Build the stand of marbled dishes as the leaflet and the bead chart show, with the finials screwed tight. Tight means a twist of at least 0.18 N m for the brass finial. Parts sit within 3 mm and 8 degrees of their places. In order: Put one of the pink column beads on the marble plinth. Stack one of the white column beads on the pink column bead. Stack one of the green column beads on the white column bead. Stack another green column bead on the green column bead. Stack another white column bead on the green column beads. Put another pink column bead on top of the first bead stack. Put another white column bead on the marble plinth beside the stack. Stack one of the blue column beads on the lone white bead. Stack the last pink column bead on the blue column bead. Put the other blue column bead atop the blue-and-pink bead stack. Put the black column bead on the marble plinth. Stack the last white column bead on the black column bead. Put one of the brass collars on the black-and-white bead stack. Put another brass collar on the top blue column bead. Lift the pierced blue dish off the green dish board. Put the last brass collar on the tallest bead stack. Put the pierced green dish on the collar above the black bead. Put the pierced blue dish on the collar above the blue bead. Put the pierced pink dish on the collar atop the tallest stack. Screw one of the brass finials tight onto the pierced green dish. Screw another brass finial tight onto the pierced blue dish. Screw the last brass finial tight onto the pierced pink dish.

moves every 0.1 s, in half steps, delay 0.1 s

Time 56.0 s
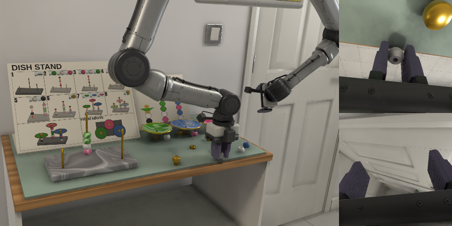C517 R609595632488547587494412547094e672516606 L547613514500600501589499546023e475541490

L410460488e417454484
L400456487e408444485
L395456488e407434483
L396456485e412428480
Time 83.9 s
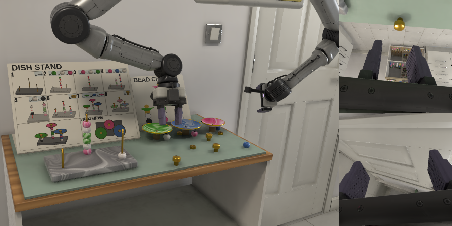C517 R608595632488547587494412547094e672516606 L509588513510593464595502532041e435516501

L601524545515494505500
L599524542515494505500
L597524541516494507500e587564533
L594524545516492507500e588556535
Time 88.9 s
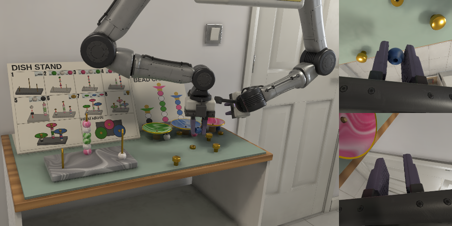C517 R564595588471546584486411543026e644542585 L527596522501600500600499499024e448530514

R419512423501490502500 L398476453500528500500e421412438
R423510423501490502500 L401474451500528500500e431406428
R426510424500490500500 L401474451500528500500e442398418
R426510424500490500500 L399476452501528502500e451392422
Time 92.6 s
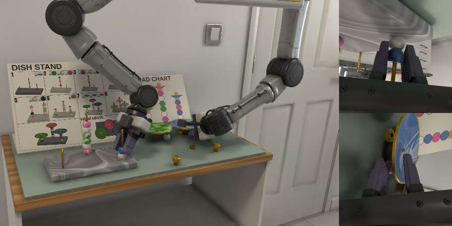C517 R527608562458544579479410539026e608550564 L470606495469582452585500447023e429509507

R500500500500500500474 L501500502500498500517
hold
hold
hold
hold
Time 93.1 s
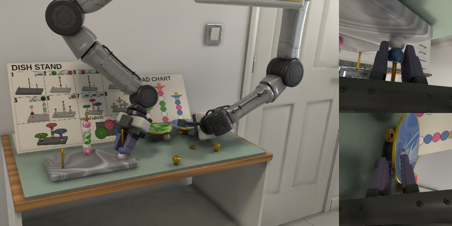C517 R527608562458544579480410539018e608550564 L470606495470582451585500448023e429509506

hold
hold
hold
R503492501 L499494498
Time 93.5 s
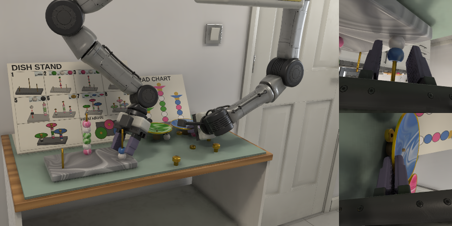C517 R527608562458544579480410539004e608550564 L470606495470582451585500448040e429509507

R503480501 L499480498
R512460504 L498460501
R527440509e545500526 L498436501
R552438515e563496533 L505424508
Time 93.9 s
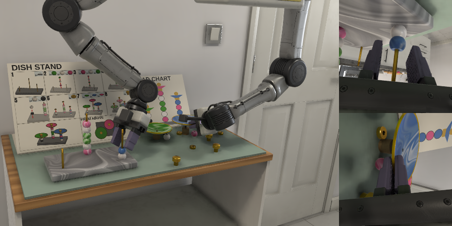C517 R528604563458544579479410539004e611550565 L470602495470582451585500448040e427507505

R578458519e580492537 L517424520
R599484525e588486535 L528442530502496499504
R604506530e586482536 L530470533507488500500
R603518532e579478535 L535492537512480500500
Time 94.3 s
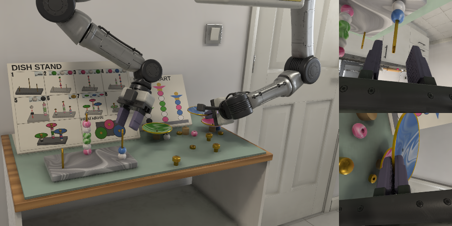C517 R545595567458544579479410539004e627548573 L473586500471583452586501449040e424500503

R603524532e575476533 L546508547516474499500
R605522531e572472533 L556516559518470498500
R606520530e571468531 L562524569521468499497
R609520531e569466530 L568526575521468499500e528550544
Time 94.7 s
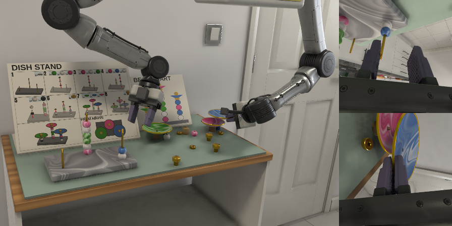C517 R567600574458544579479410539004e643543580 L483588510480588457594505467044e425505506

R608520529e564464526 L572530577521468499500
R602520528e557464523 L571528579521468499500
R596518525e549466521 L569524577521468499500
R578514519 L567524576521468499500
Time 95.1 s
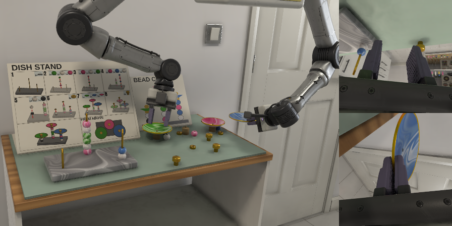C517 R589604580458544579480410539004e657536586 L498594526489594467599508491041e432515515

R553508514 L567524576521468499500
R529504508 L568526575521468499500
L571524576521468499500
L571524579521468499500e555544531
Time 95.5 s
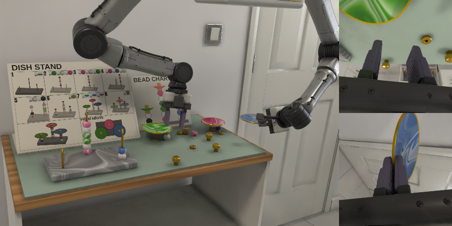C517 R599606582458544579479410539004e663531588 L512599542496598480599507515041e442525521

L569522580522470498500e556540533
L566522579521470499500e559538529
L562520572519472500500e560534524
L549518559516476499500e549526519
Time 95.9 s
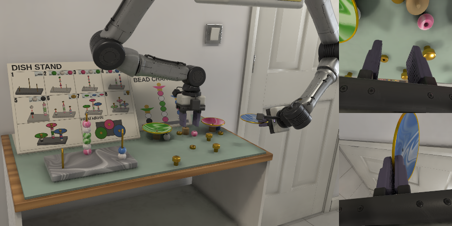C517 R599606582458544579479410539004e663531589 L526604559500600493593503538041e454534528

L532512539511484498500
L517506520506492499500
L507502507
hold
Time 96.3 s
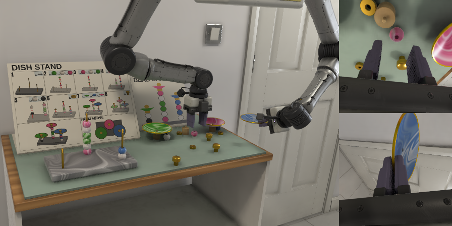C517 R599606583458544579479410539004e663531588 L532606566501600500588499547041e462538531

hold
hold
L500508500
L499520498
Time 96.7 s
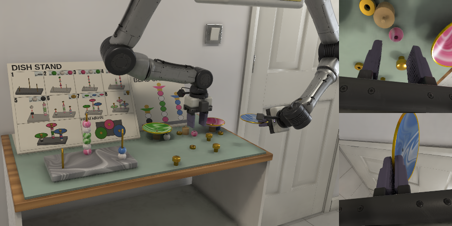C517 R599606583458544579479410539004e663531588 L532606566501600500588499547041e462538531

L501536497
L502544496
L502540499
L500528500
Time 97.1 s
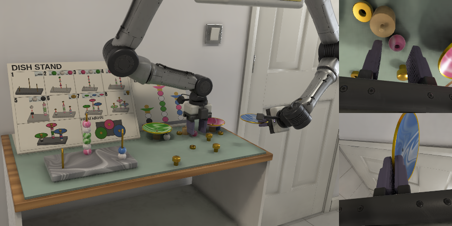C517 R599606583458544579479410539004e663531588 L533614565501600500588499547041e464539530

L500514500
hold
L500500500
L500500500501500502460
hold
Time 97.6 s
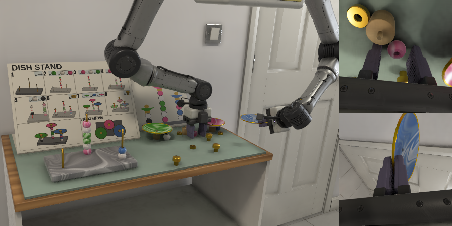C517 R599606583458544579479410539004e663531588 L533616565501600500588499547041e466540530

hold
hold
hold
hold
hold
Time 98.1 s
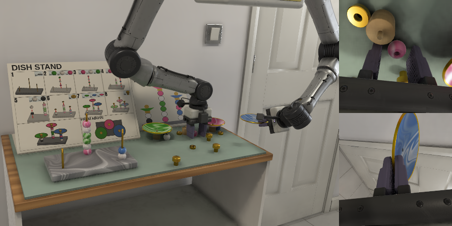C517 R599606583458544579479410539004e663531588 L533616565500600501588500547041e466540530

hold
hold
hold
L498498501
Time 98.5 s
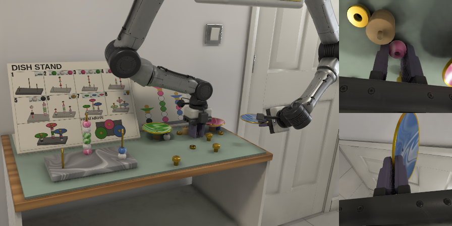C517 R599606583458544579479410539004e663531588 L533616565500600501588500547022e466540530

R497490499 L497486499
R491478496 L495470496e482492502
R466474491 L485446483500510500500e462482500
R437478483 L472428470500522500500e446472494
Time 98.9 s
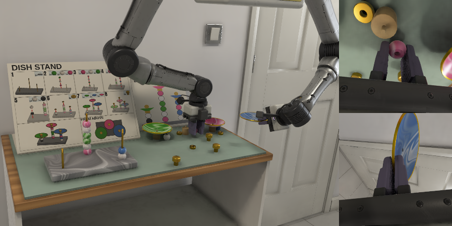C517 R597603582458544579479410539004e663531589 L532612565500600501589499546022e464540529

R409486475 L457420454498528501500e434464482
R399494471 L452424445498528501500e430458475
R395496472 L449442442500530500500e434456470
R393496473 L446462440500530500500e437454467
